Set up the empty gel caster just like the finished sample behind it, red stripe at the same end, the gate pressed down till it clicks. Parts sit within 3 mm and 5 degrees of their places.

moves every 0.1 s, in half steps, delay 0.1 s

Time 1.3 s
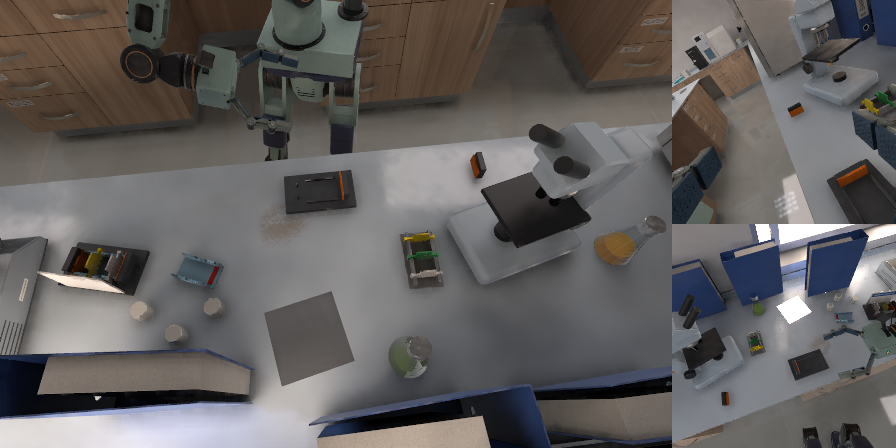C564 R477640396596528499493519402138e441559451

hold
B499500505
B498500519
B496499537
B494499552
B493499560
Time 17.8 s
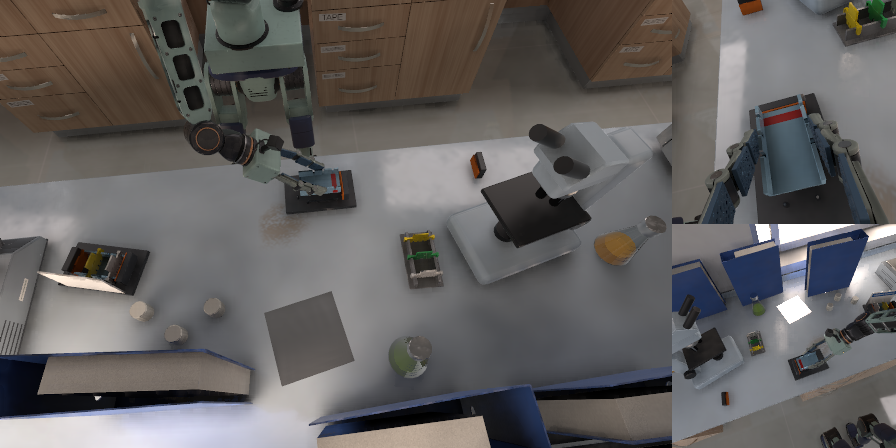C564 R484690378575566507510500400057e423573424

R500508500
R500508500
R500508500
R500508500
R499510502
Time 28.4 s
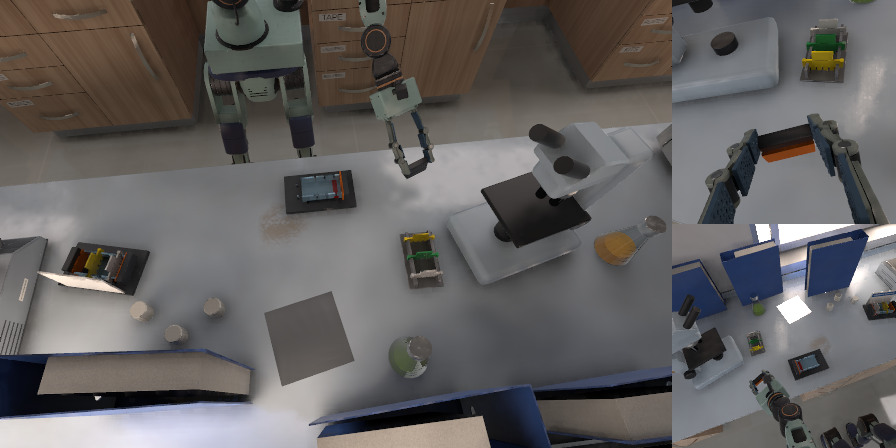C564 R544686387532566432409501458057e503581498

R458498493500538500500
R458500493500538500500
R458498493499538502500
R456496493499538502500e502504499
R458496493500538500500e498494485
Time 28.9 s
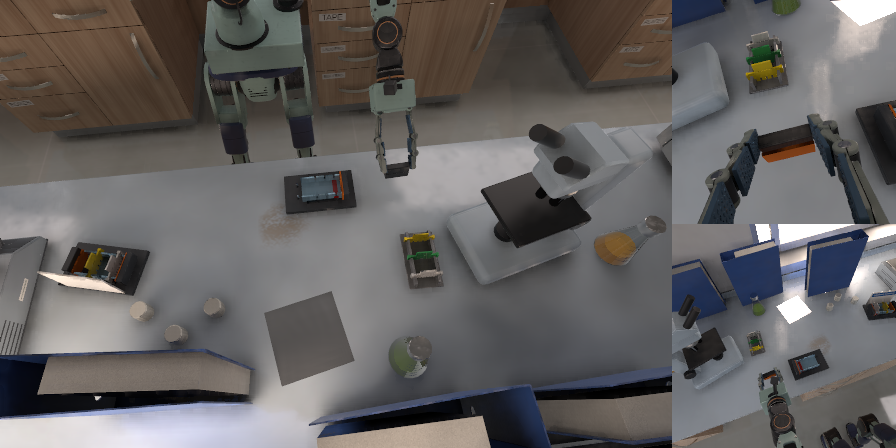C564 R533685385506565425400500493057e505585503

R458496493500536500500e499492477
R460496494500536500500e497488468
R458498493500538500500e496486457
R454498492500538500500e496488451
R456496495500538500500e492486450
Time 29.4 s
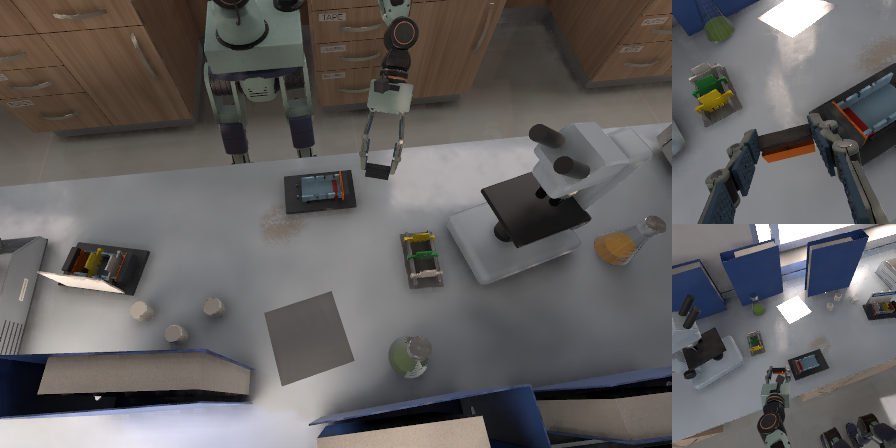C564 R522684383479565427404500528057e504582494

R456494495502536501500e492488445
R456494493502536501500e490490443
R454494492500538500500e490490438
R454496492500538500500e490494436
R454498492500538500500e488496436
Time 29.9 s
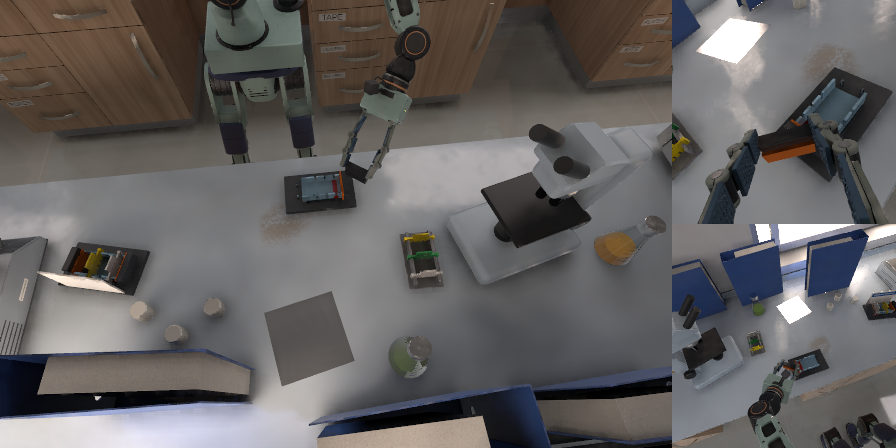C564 R509683381455565439419500559057e501579478

R452498494500538500500e486498435
R452498494500536500500e484500437
R452496494500536500500e482502436
R452496492501536498500e478504435
R450496491502538499500e474506434
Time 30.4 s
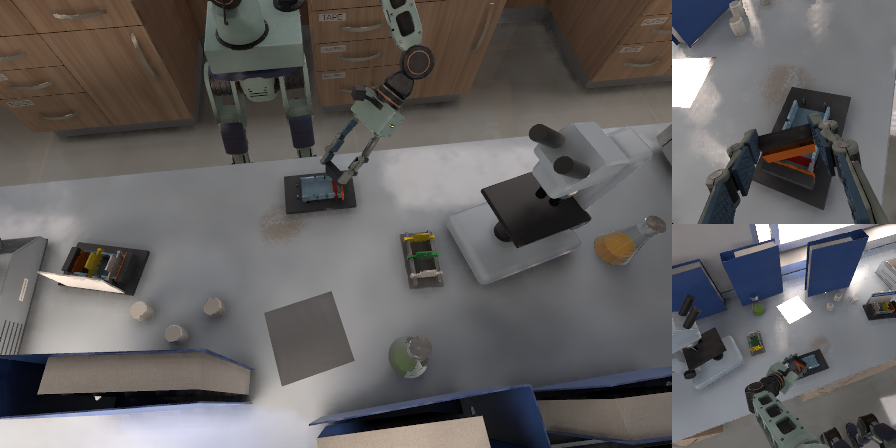C564 R498682379438565455442500581057e498579465

R446496492502538501500e479508439
R442498493500538500500e476508441
R442500493500536500500e476510447
R442504493500536500500e478514449
R454512494500528500500e479514454
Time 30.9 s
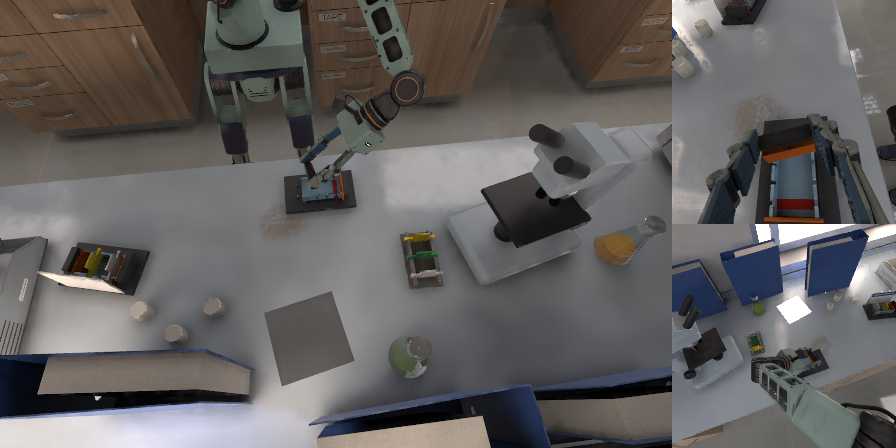C564 R481681377427566483477500597057e490582446

R468520496500520500500e484516462
R482522497500510500500e494514477
R492518498
R498514499
R500510500
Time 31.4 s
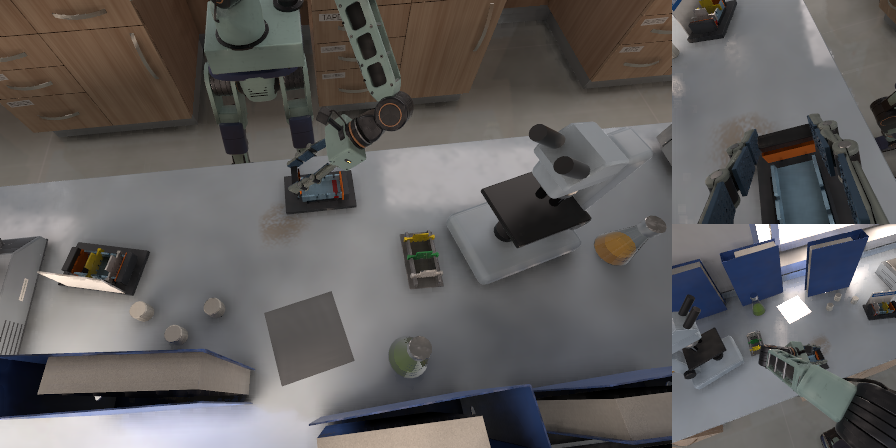C564 R474686376425566492490500599057e488585440

hold
hold
hold
R500502500
R499506498499502502500
R499508498
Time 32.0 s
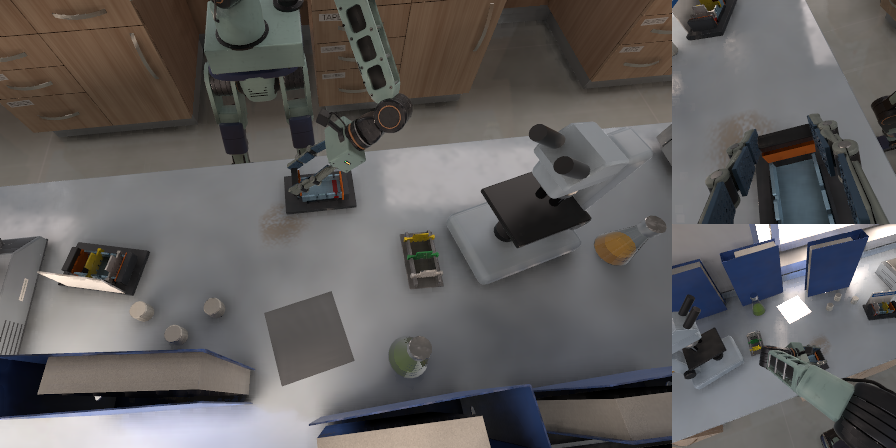C564 R474687376425566492489500599057e488585440

R498510499
R500508500
R500508500
R500508500
R499510502
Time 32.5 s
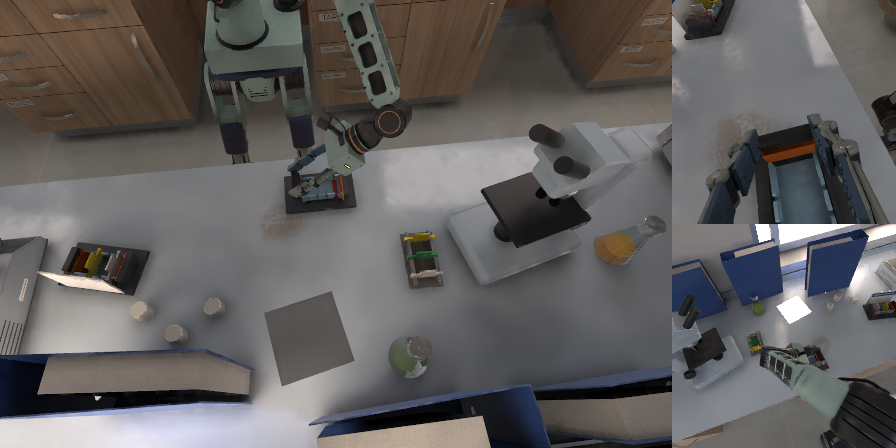C564 R474690375424565492490500600057e489587439

R500510500
R502510501
R500510500
R500510500
R500510500
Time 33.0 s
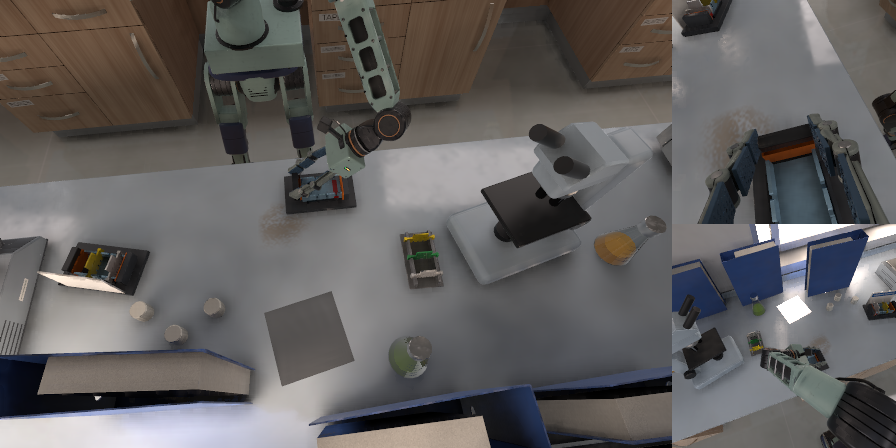C564 R474693375425565492490500600057e490589438

R500510500
R500510500
R500508500
R500508500
hold
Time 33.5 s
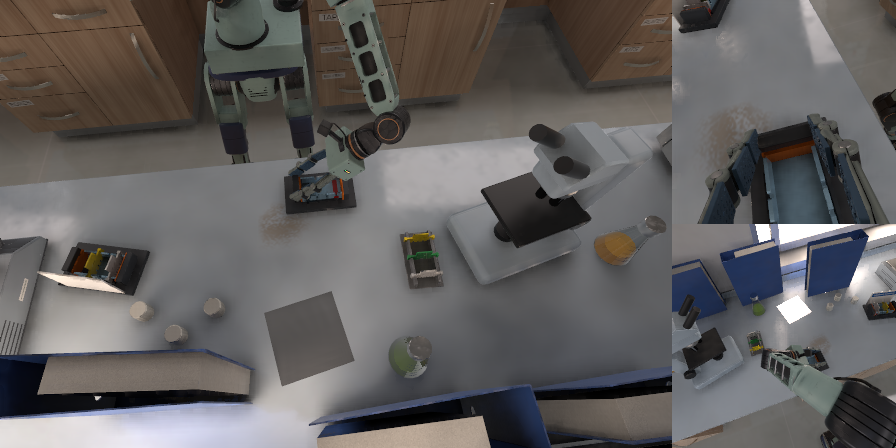C564 R474695375425565492490500600057e490590438

hold
R500500500
hold
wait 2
R500500500500500500515
R500500500500500500511
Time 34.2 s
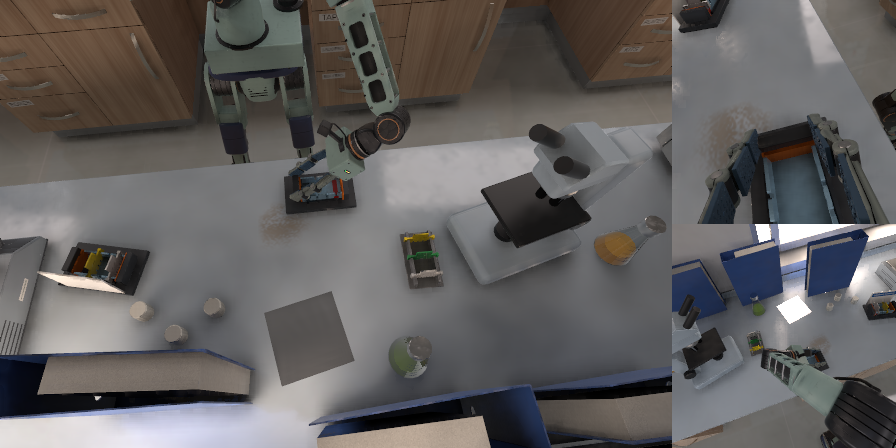C564 R474695375425565492490500600057e490590438

hold
hold
hold
R504498499
R510496501
R516488503
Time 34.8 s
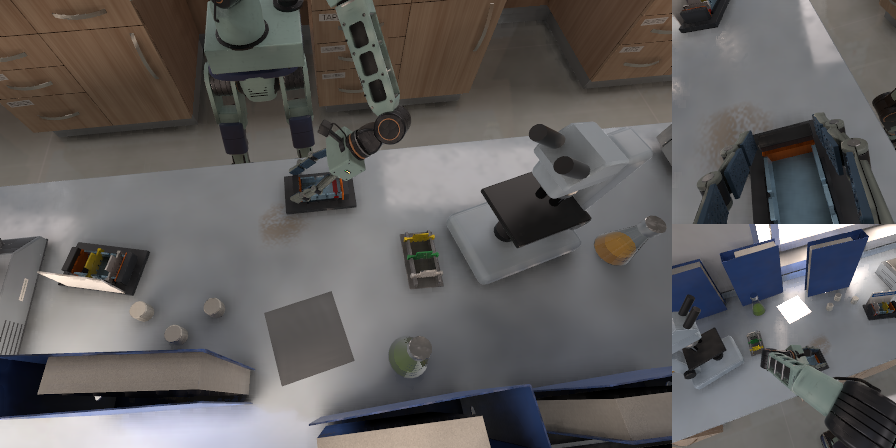C564 R475694375425565493490500600068e490590438

R520478502
R535468496500494500500
R550464488500486500500
R559470478499478502500
R564480467499470502500
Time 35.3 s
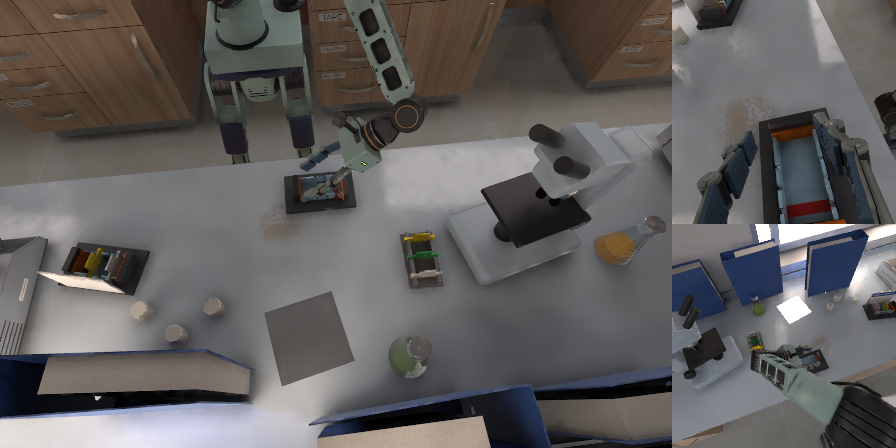C564 R486686373426565485481500598068e492589441

R565490464499464502500
R561494464500464500500
R557496465500462500500
R555498464498462501500
R552498466498464501500
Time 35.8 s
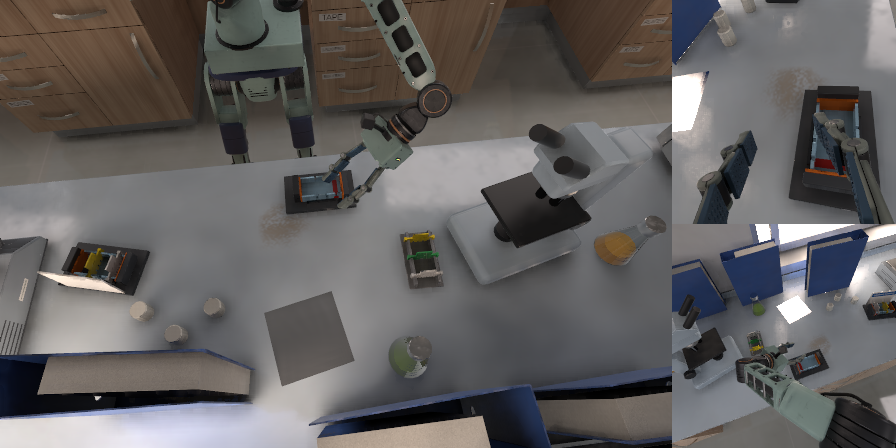C564 R501684364433564464452500588068e495591443

R552498468498464499500
R550498467500462500500
R548496466500462500500
R548496466498464499500
R550498467498464499500
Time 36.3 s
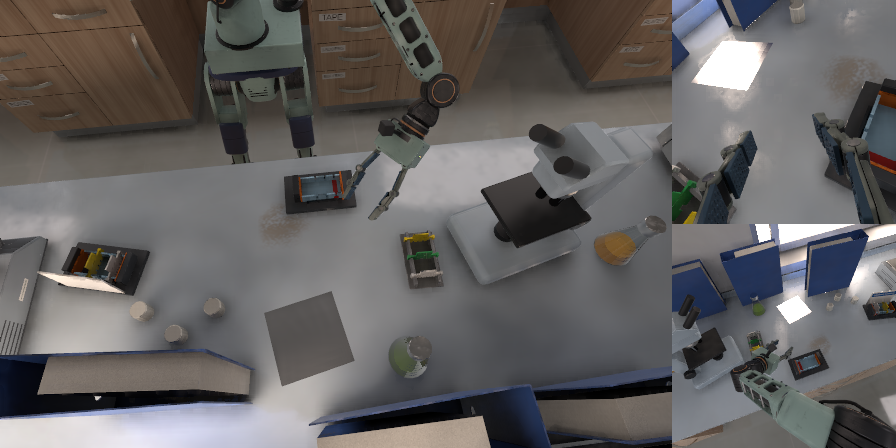C564 R515684355448564443426500567068e496590446

R552498468498462499500e503492511
R554496466498462499500
R552496468498464499500
R548498465498464499500
R551498463498464499500
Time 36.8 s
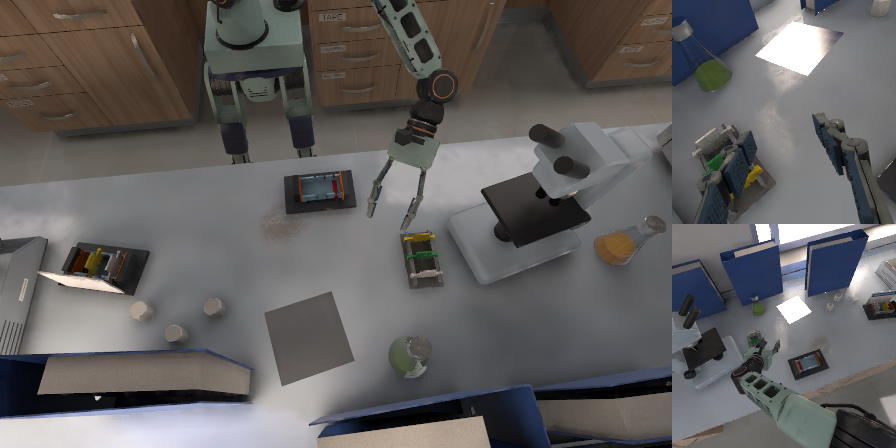C564 R530683346473562427406500535068e496588447

R553496464498464499500
R558498461498462499500
R555502458500464500500
R551508457500468500500
R544514457498470499500
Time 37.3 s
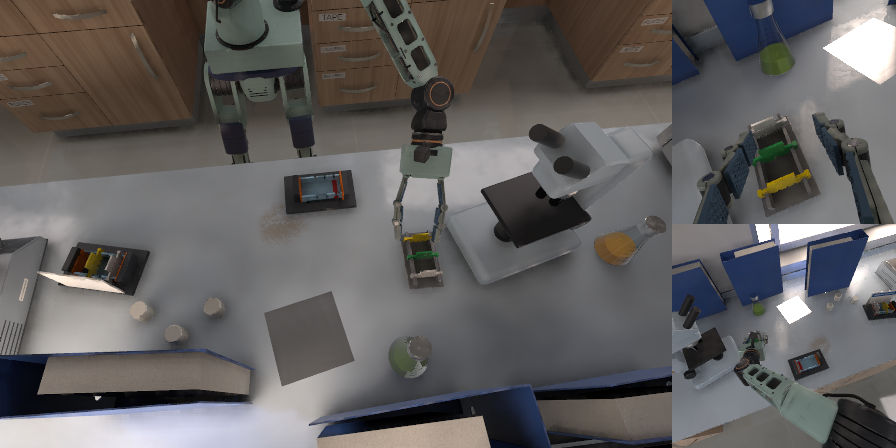C564 R545683335497562422400499503068e494590442

R532520464499478498500
R517522472499488498500
R508514481
R501510490500498500500
hold
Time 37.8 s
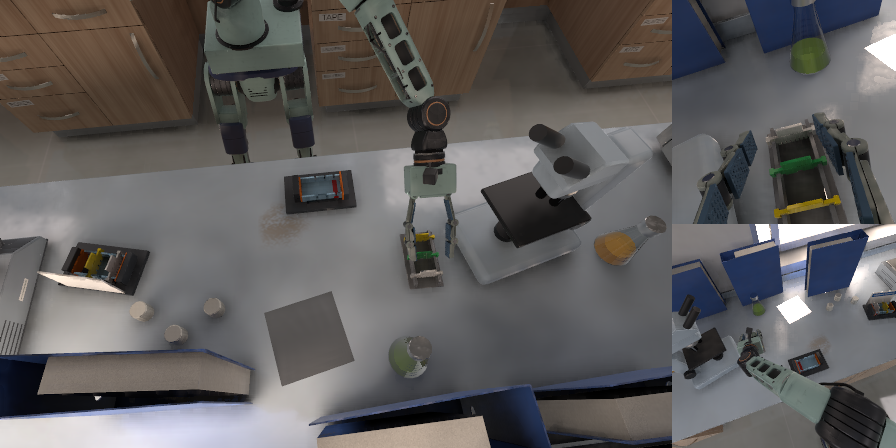C564 R550688329506561421400500492068e494596438

R499502498
hold
R500500500
R500500500500500500486
R499506496
R499514489
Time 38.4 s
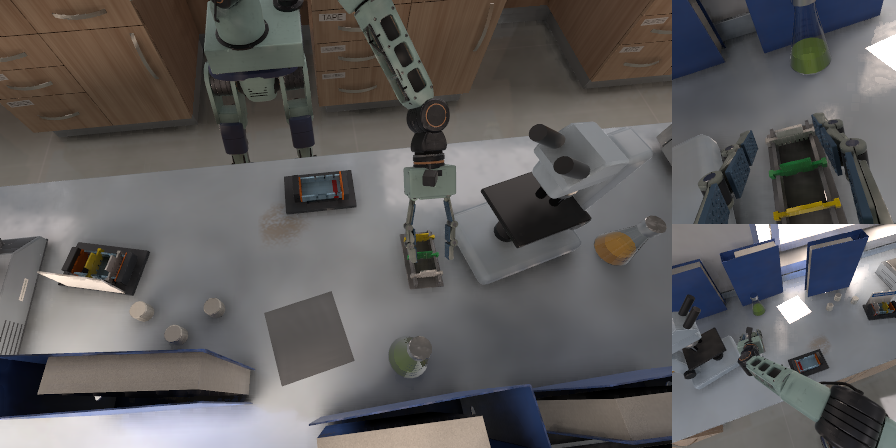C564 R550688328506561421400500492057e494596437

R499520483
R500522479
R500522481
R499522483
R500516487
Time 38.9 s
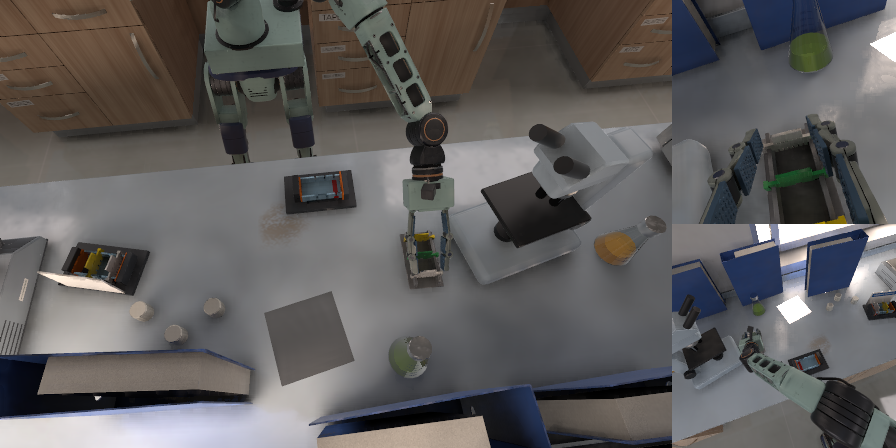C564 R549693324506562421400500492054e495601434

R502510492
R501504496
hold
hold
hold
R502500501500500500460
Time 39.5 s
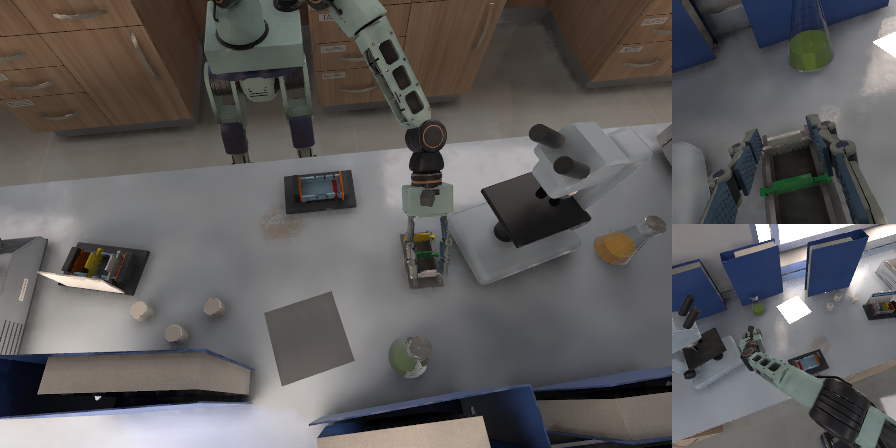C564 R549696322506562421400500492054e495604432

R502500501500500500460
R500500500500500500460
R500500500498500499460
R500500500500500500490
R500500500500500500490
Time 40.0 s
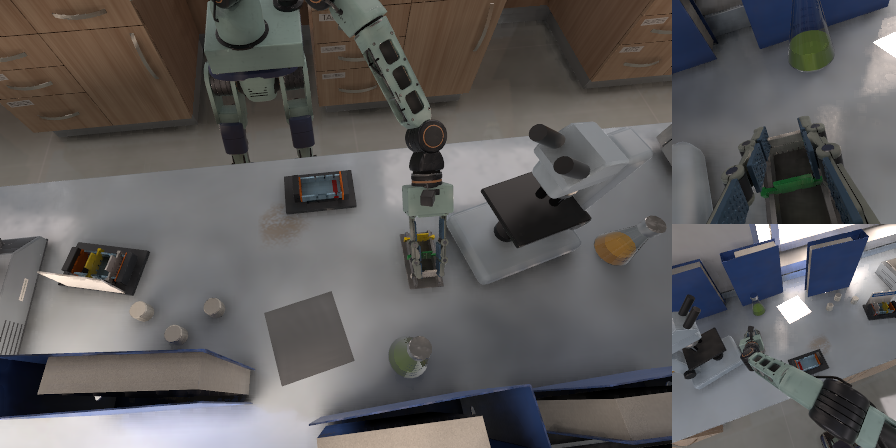C564 R549696322507561421400500492035e495604433

R498498499500500500490
R499494502
R502486501
R500474500
R499464504500498500500
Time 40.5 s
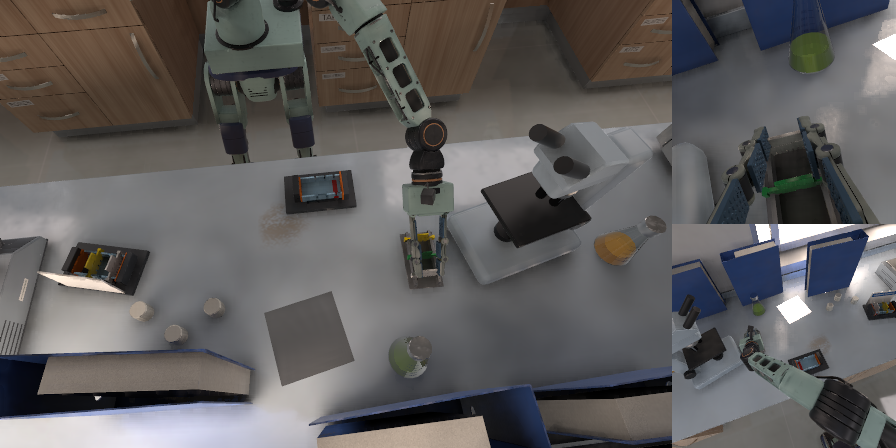C564 R549694322507561421400500492035e495603433

R487456517500490500500
R472458529499482502500e487428542
R470470531499480502500
R476486524499484502500
R482496518499488502500
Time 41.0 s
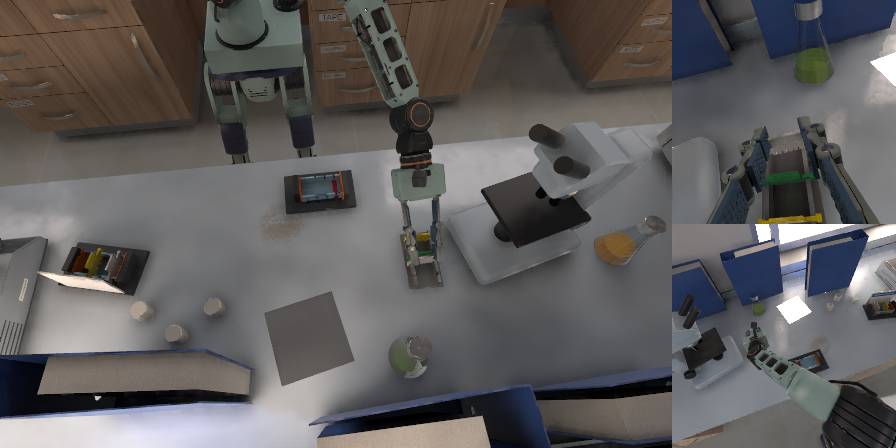C564 R544684328516561422402499479035e492588442

R480496519501488502500
R478496518501488502500e487476509
R473500521501486502500e445460475
R468502528499480502500e407450449
R471496533500472500500e388452441
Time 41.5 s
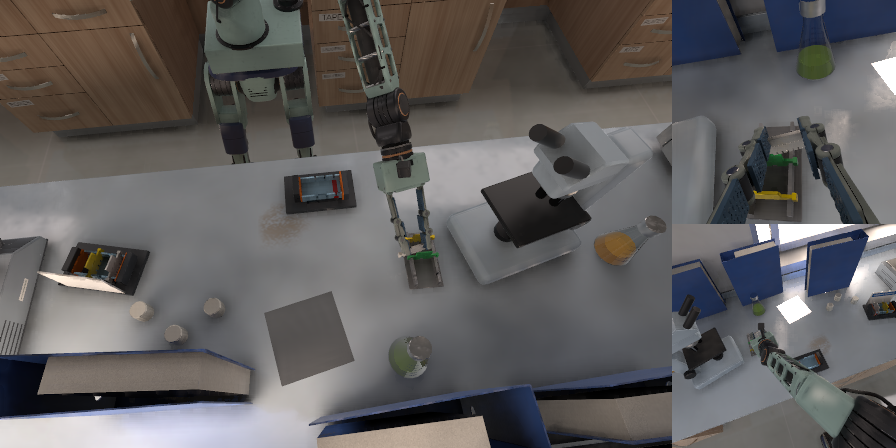C564 R538684334524561425406497467035e483580440

R470494537500466500500e380460442
R466496538499464502500e375470445
R465498540499462502500e373482449
R464498541499462502500e370492454
R463496539499462502500e372500461
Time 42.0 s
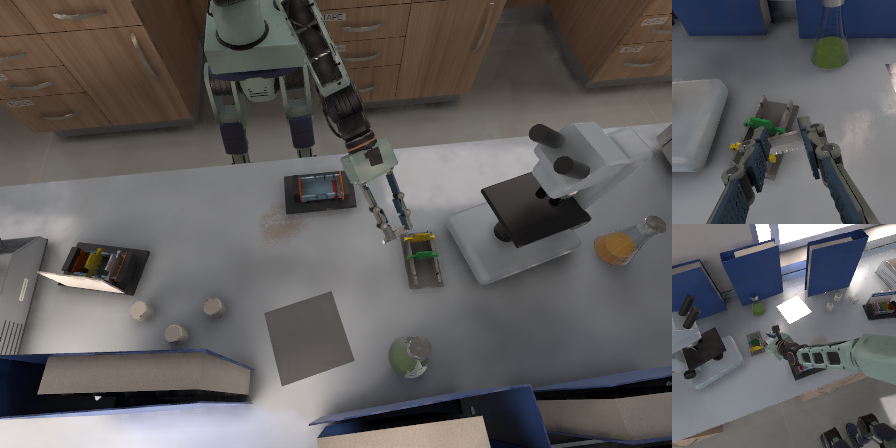C564 R530683343543561433418495443035e458573430

R464496537498462501500e374508468
R463498539498462499500e373518472
R463498539500462500500
R460498536499462502500
R458500533498462501500
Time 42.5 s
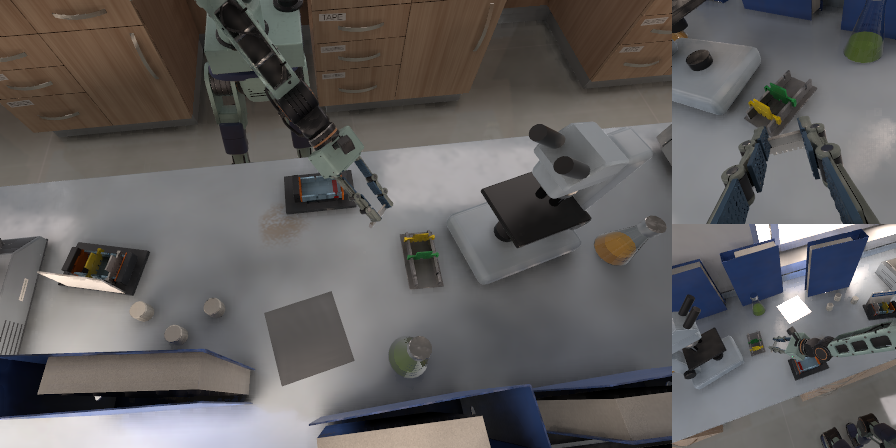C564 R519681356563561452444493417035e419576422

R459500538498462499500
R461500540498462499500
R461500540498462499500
R461500540498464499500
R458500542498464499500
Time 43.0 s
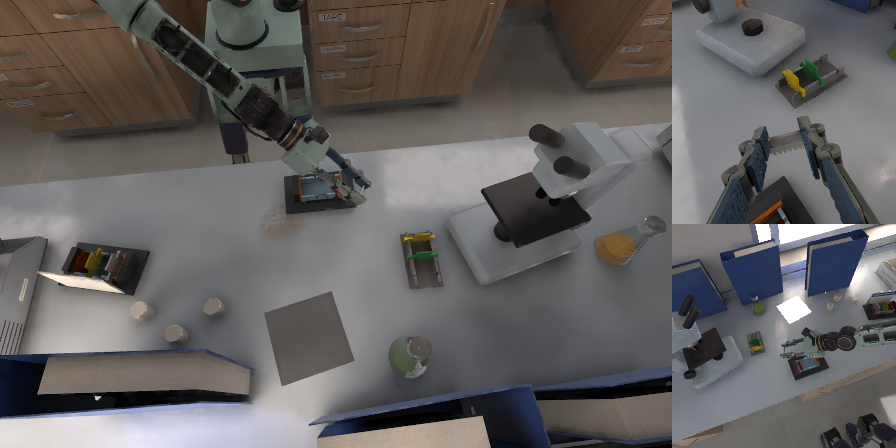C564 R509681365574561472472490404035e392591421

R454500547498462499500e407604516
R452504548498464499500
R454512549498466499500
R467520540501474498500
R480526525501484498500
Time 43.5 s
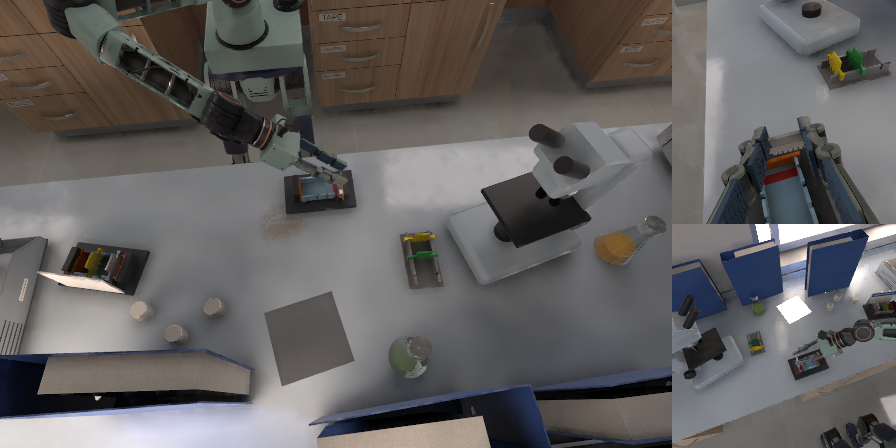C564 R496681378579561495503487401035e370613426

R490526512
R497520503
R500512500
R500508500
R500504500
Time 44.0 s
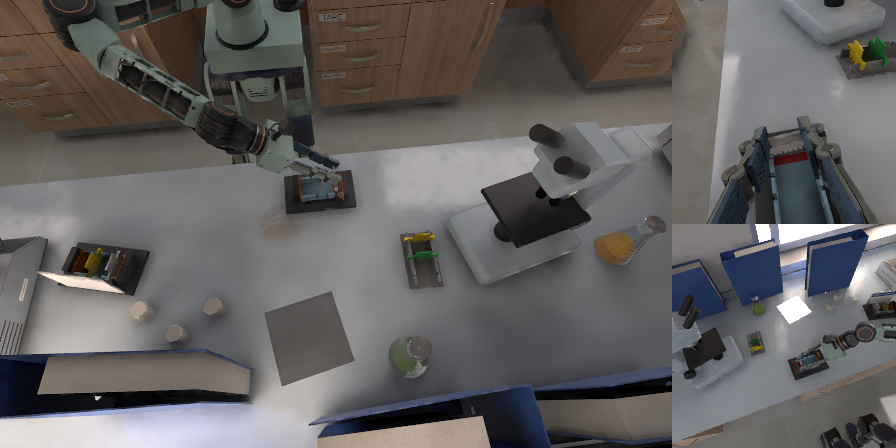C564 R493687381580560500510487401035e368620427

hold
hold
hold
R500502500
R499504502
R499506502
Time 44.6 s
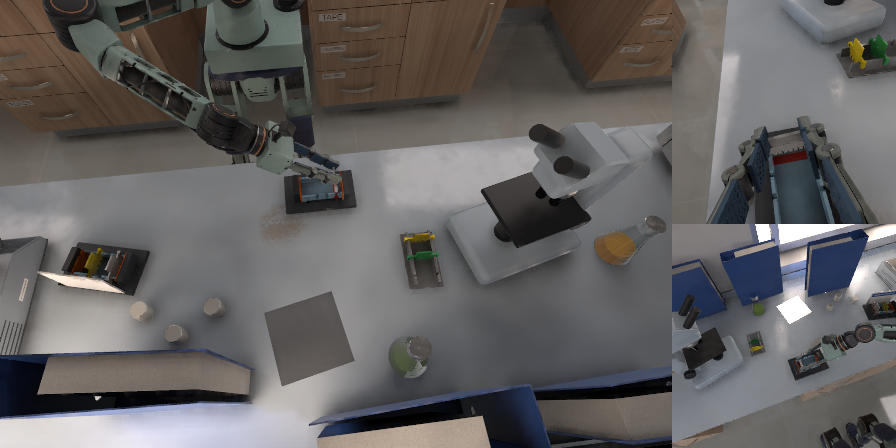C564 R493687381580560500510487401035e368620426

R499508502501500502500
R500510500
R500508500
R498508499e498512499
R499506498
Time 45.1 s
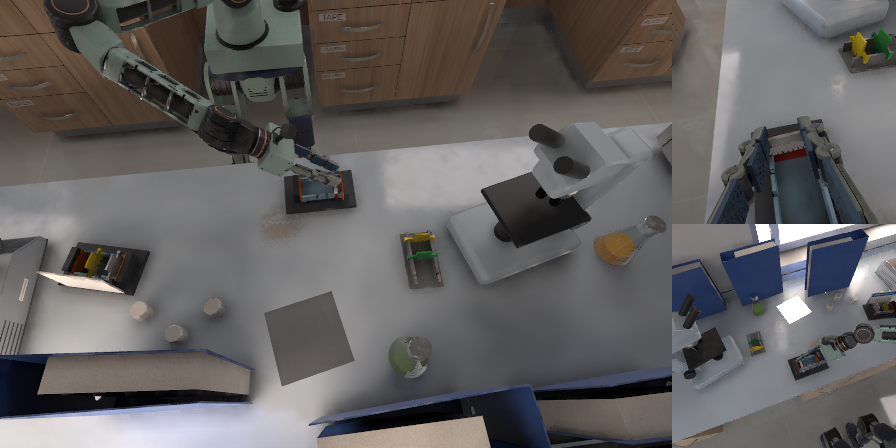C564 R493690381579561501510488401035e368621426

R499504496
R500506494
R498506493501500502500
R497506495508500502500
R497508495514500502500
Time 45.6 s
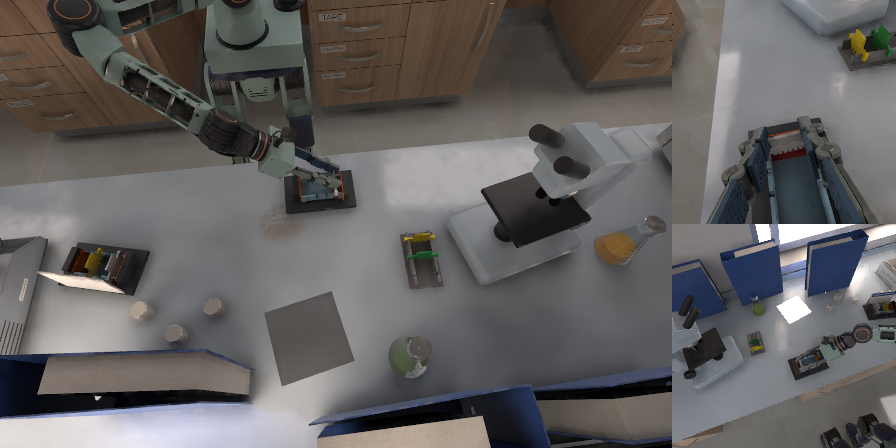C564 R493691380579561502510490401035e369622425

R499510496516498503500
R499508498514498502500
hold
hold
R498500501499500502500
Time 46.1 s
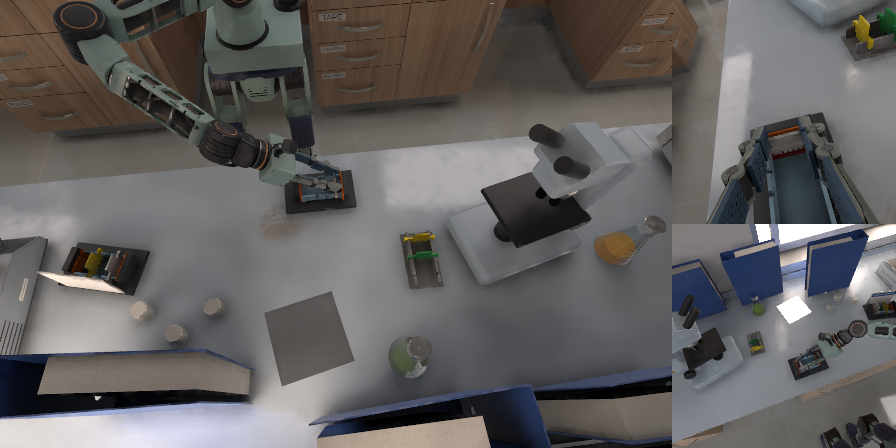C564 R493692379579561509511500401035e371625422

hold
hold
R498500499500500500515
R498500499500500500511
hold
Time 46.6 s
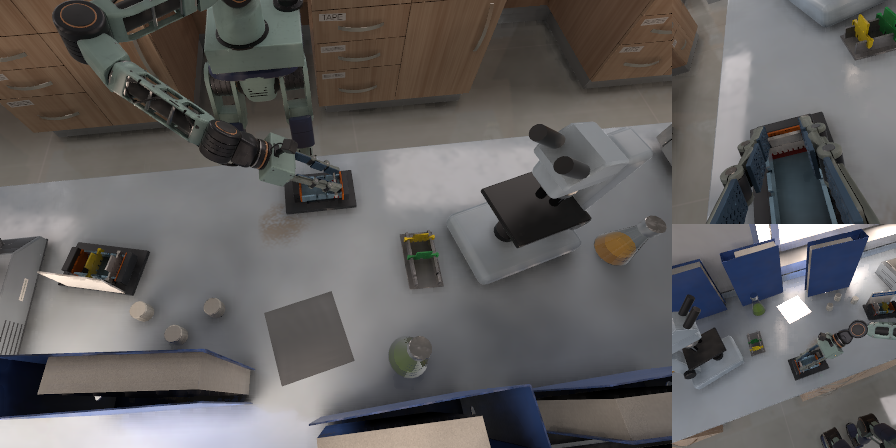C564 R493692379579561508510500401041e371624422

hold
R498496501
R494492500
R490486499
R484480499
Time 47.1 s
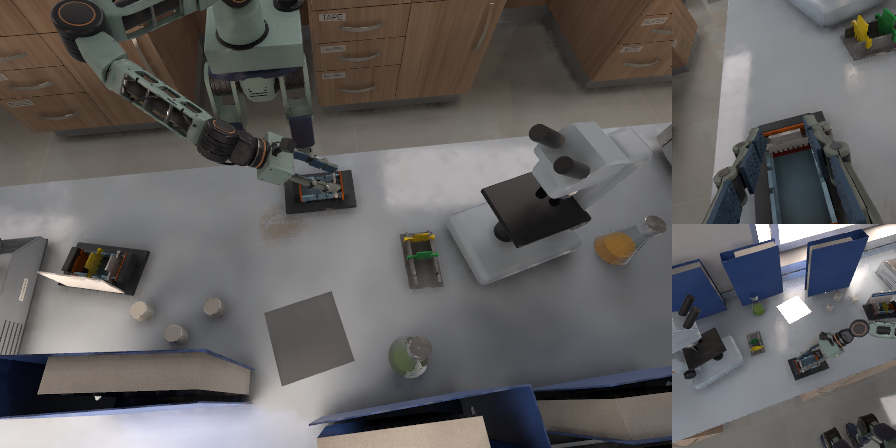C564 R492691379578561508510500401046e370623423

R486472492e493492508
R499464475499500502500e508492494
R524466455e531490474
R554478445e558490453
R573488439499502502500e576496442
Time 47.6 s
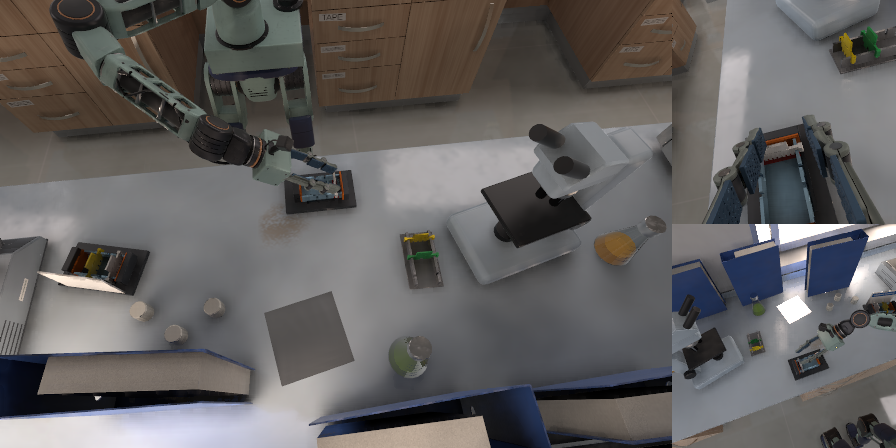C564 R493683373578562508511500401046e372621422

R581492433499502504500e585500442
R580494430
R580494430499504502500
R581496435499504504500
R582500437
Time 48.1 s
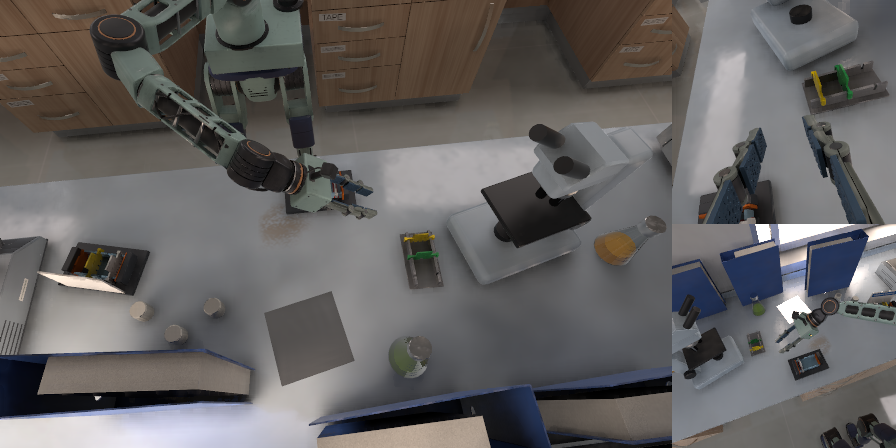C564 R515681355576564508510501400046e395621407

R580506443497502503500e594518472
R572516455e586524478
R559522470498504501500e567522485
R540524485
R525522495
